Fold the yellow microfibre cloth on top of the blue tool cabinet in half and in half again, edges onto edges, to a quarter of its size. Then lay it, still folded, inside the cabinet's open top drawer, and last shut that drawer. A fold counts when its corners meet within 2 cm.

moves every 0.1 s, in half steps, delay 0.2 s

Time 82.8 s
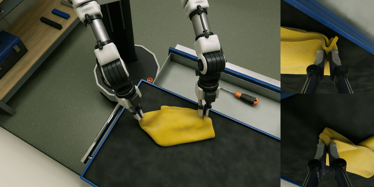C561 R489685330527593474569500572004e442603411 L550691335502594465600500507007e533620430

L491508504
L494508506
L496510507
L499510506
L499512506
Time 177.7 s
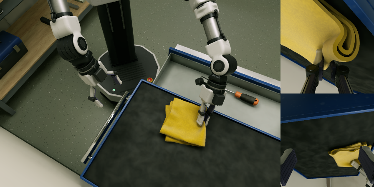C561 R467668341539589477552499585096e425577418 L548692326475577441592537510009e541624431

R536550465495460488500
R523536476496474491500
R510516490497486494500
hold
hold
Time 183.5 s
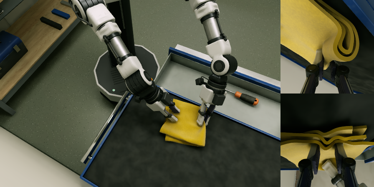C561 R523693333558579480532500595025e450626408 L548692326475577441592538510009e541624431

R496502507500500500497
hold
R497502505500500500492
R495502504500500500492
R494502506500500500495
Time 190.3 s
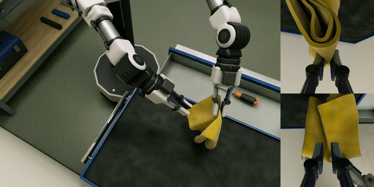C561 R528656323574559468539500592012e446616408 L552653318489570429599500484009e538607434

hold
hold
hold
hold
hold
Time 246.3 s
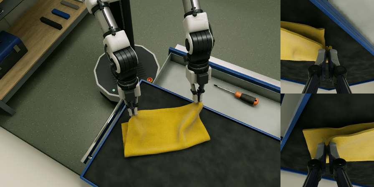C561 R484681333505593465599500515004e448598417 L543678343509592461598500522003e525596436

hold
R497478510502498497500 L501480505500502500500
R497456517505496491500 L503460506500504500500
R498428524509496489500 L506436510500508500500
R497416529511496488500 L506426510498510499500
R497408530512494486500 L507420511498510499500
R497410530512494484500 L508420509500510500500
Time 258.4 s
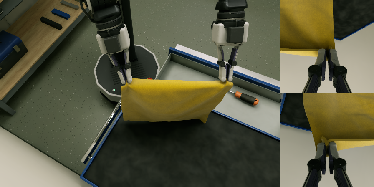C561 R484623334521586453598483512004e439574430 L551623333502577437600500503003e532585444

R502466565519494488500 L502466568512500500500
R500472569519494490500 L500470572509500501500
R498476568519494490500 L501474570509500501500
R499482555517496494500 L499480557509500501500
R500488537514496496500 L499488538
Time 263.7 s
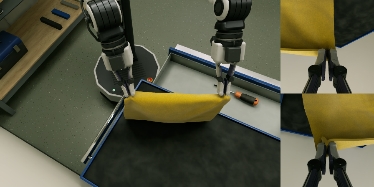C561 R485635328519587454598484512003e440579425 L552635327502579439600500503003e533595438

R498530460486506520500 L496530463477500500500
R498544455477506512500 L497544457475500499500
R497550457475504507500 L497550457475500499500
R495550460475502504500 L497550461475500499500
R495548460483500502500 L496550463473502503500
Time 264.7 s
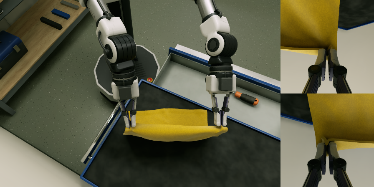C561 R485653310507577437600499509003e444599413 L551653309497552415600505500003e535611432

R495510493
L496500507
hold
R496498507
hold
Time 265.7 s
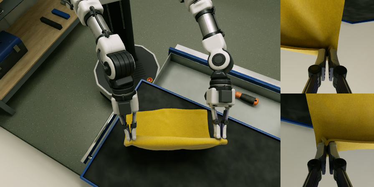C561 R485659303509577437599497509003e443609408 L551660303493540409600509497003e537625430

hold
hold
hold
hold
R497508521503500502500 L496508528513500498500
R496520539510500503500 L496520544525500496500
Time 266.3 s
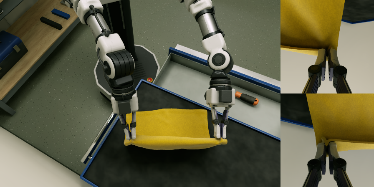C561 R485659304509577437599497509003e442608408 L551660303493540409600509497003e537625430

R497534558516500504500 L495530564540498495500
R498540568519500506500 L493538577548496493500
R498546572521500507500 L494544582556496491500
R499548571522500506500 L496548579556496491500
R499550566523500504500 L501548574551496492500
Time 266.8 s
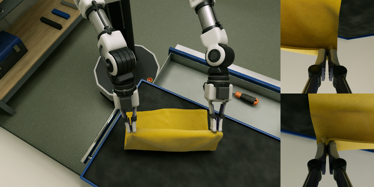C561 R485666313507582443600498509003e444602412 L551666312496560420600507500003e536614431

R499548562523500504500 L501546567540496495500
R497548558521500503500 L498548564532498497500
R498548556522500501500 L496548563528498500500
R499544550521500500500 L498544556525500501500
R498538543516500500500 L498536547521500500500
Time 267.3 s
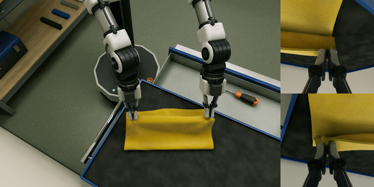C561 R484678328503591459600501509003e448599416 L551678329501585447600501504003e534609433

R497532537511500501500 L499534541514500499500
R497526533 L499526534510500499500
R498516524 L498516527
R497510517503500499500 L498510520504500500500
hold
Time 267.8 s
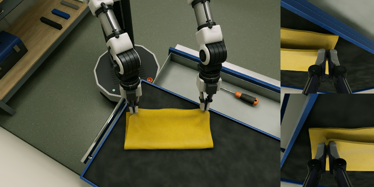C561 R484687338503595470600500509003e450599417 L551688339501592461600500504003e534607433

R498500503
hold
hold
hold
hold
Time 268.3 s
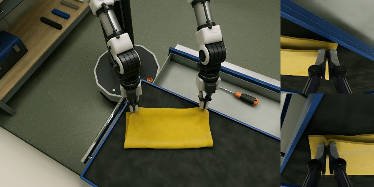C561 R485689340503596471600500509003e450599418 L551689341501593462600501504003e534607433

hold
R499498502 L498496503
hold
hold
L498496503
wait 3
R499498506503500502500 L499498506
R499500509506498501500 L500500512
R499502513511498501500 L501502514499498497500
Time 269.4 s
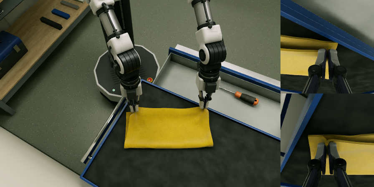C561 R485689340503596471600500509003e450599418 L551689341501593462600501504003e534606433

R498504515513500501500 L500502516
R500504512 L498504512
R500506507 L496506507
R501504503 L496504502
R499502502 L496502502
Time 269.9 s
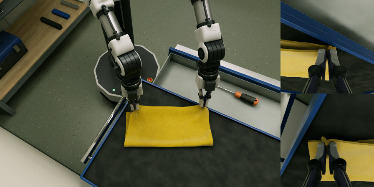C561 R485690342502598479600500510003e450601416 L551690344502593462600500505003e534604434

hold
R498500503
hold
hold
hold
R498500503 L497500501
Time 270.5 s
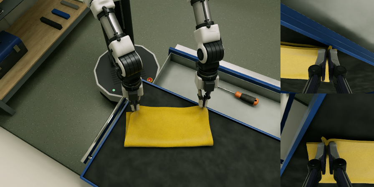C561 R486691342502598479600500510003e450602416 L551691344502593462600500505003e533604434

R498504503
R499508502502500501500 L496500500
R500508500 L497500498500500500500
R498508499 L496504495
R498506499 L496504495
R498504496 L496504495
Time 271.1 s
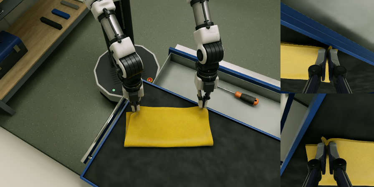C561 R486692342501598480600500510003e450603415 L550691343502593462600500505003e533605434

R496500495 L499504495
R496500495 L500506496
R496498495 L500506496
R496498495
R497498498 L499500502
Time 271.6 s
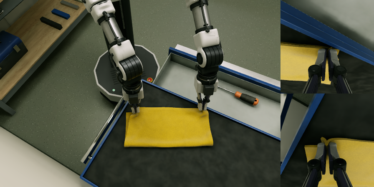C561 R486694340502598480600500510003e450605414 L550693341502593463600500505003e533609432

L499498502
hold
hold
hold
R497494501
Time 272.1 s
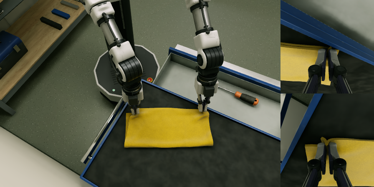C561 R485694339502598480600500510003e449606413 L550693340502593463600500505003e534610432

R499488502
R500482500
R499480497
R499484490
R497492485
R496502486
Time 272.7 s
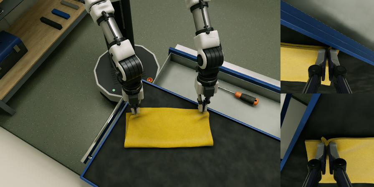C561 R486691339502598480600500510003e449605414 L551694340502593463600500505003e534610432

R495508493
R496510500
R497512505
R499510506
R497506505
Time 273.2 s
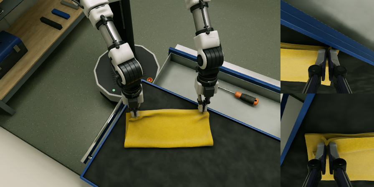C561 R485692336502598480600500510003e448609411 L551694340502593463600500505003e534610432

hold
R496500502
hold
hold
R495498504498500499512 L501498503500500500513
R491498504498500499520 L503498502500500500518
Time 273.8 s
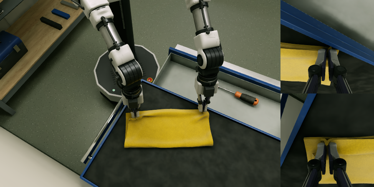C561 R485694336502598480600500510003e448609411 L551694340502593463600500505003e534610432

R486498504 L504498500
R485498503500500500510 L504496500500500500504
R483498502 L504494500
R483498502 L503492502
R486498504
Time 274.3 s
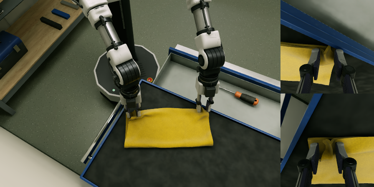C561 R483694336502598479600500510031e447608412 L551693340502593463600500505024e534611432

hold
L498496503
hold
hold
R498478503 L498478503
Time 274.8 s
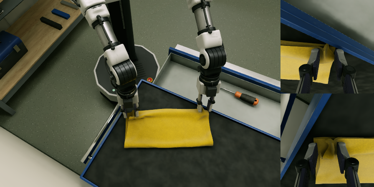C561 R481694336502598479600500510032e446606411 L552693340502593463600500505025e535611432

R495454504 L496456502
R487430511 L484438500
R475422520498500499500 L465438494499500502515
R454424531492500498500 L436454479496502500500
R437434542488500498500 L412478468494502499527
R425444547485500498500 L399494463494502499500
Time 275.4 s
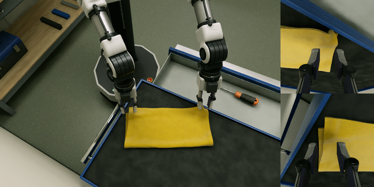C561 R479682337502598478600500510032e445597415 L550683339501593462600500505024e533606433

R424446549485500498500 L396500464493500500512
R427450548487500499500 L402506467493500500500
R432452546488500500500 L412512473493500500500
R442460541 L429528483
R455468534498500503500 L451540493
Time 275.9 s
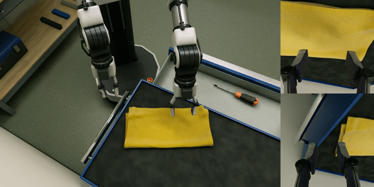C561 R462668348505594466599499510032e438574430 L527681330502591458600500504062e519612430

R468476523 L469542501
R480484514 L485530503
R491492508 L493514505
hold
hold
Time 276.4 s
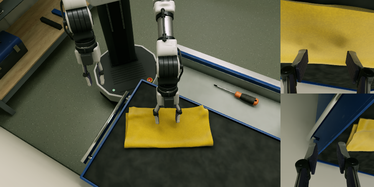C561 R452661355504593463599500510032e432564438 L515689327502590457600500504062e514621428

R501498503
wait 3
R502498504 L502498508
R503498502
hold
hold
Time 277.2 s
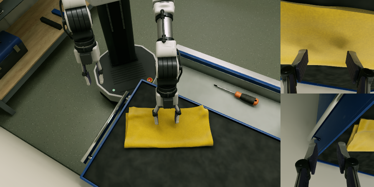C561 R451661355503593463599500510032e432564438 L515689327502590456600500504062e513621428

hold
L517486510
L539472516
L567464524
L583466532502502501500
L592476537504502500500
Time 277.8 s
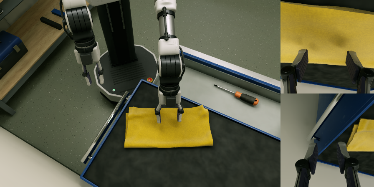C561 R452661355504593463599500510032e432564438 L518687328502590456600500504062e515617429

L594484538504502500500
L594490540504502500500
L594490540507502500500
L594492540507502500500
L591492538505502499500
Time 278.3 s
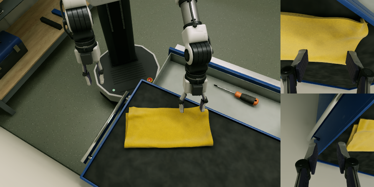C561 R452661355503593463599500510032e432564438 L540682336500591458600501502062e527606433

L573494533504502500500
L549494523
L523496513
hold
hold
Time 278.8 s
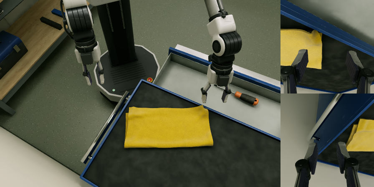C561 R452661355503593463599500510032e432564438 L560681343499593462600501500062e540603436

hold
hold
hold
hold
L496498500
hold
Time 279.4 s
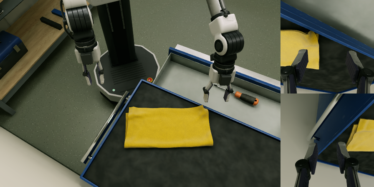C561 R452661355503593463599500510032e432564438 L561681344499593462600501500062e540603436

hold
hold
L477498496
L453498485498498499500
L428500473497498498500
R496500502 L413502466
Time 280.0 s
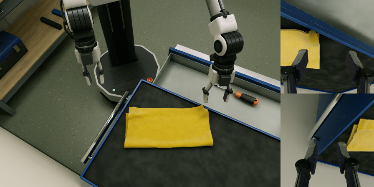C561 R452661355503593463599500510032e432564438 L559681343499593462600501500062e539603436

L404502463494500499500
L404500463
L405502464493498500500
L409504466493498500500
L416510473
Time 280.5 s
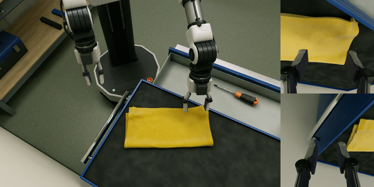C561 R452661355503593463599500510032e432564438 L539681334501591459600499502062e527608432

L428516482
L443528491
R501498503 L454536499
L467534504497500501500
L478524506
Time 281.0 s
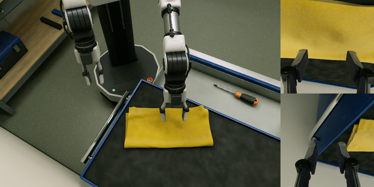C561 R452661355503593463599500510032e432564438 L520685327502590457600499503062e516619428

hold
hold
hold
hold
hold
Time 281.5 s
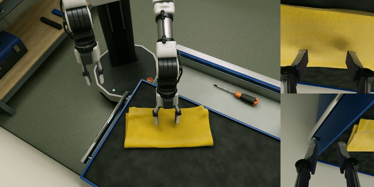C561 R452661355503593463599500510032e432564438 L515690327502590456600500503062e513621428

hold
L502498508
hold
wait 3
L500504504
L500508504
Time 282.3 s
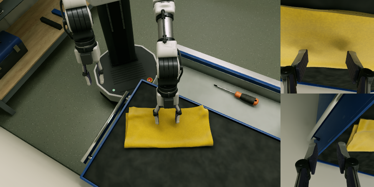C561 R452661355503593463599500510032e432564438 L515690327502590456600500503062e514620428

L500510504
L500510504
L499510506
L499512506
L499510506
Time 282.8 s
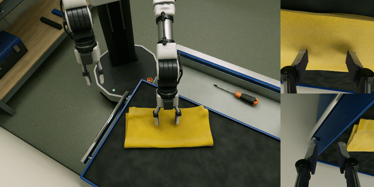C561 R452661355503593463599500510032e432564438 L515693327502590456600500503062e514622428

L500510504
L500510504
L500512504
L500512504
L500516504
